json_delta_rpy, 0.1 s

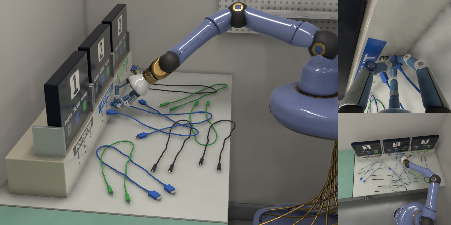R 795 92 850, 77 14 -63, -63 -6 -78, 8, tips 0 -3 141, 15 5 146, -16 6 146. Base. Camera 327 1836 1645, 14 -90 -42, -99 -16 1

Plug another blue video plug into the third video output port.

{"arm": {"position": {"x": -2.5, "y": -0.5, "z": 0.1}, "grip": 0.00, "thumb": {"thumb_x": 0.0, "thumb_y": -1.0, "thumb_z": 0.5}, "middle": {"middle_x": -0.5, "middle_y": 0.5, "middle_z": 1.0}}}
